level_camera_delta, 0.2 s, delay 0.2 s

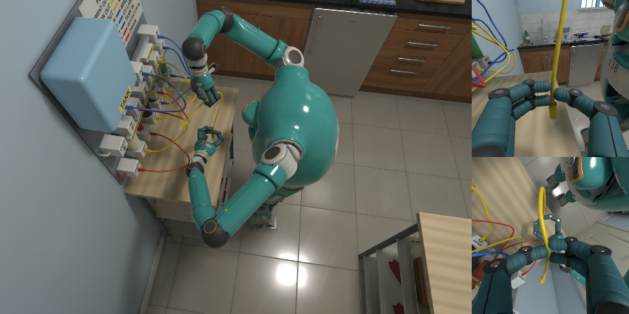R -107 882 721, 11 99 -9, 77 -14 -62, 0, tips 0 -12 129, 12 5 130, -12 5 131. L -102 1089 737, 25 18 95, 96 11 -27, 2, tips 0 13 131, 12 -7 132, -12 -6 132. Base. Camera 2109, 0 88 48, 100 0 0

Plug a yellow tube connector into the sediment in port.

R500500500t500506496i500495497m500494497 L500500500500500500498t500494497i500503498m500503498
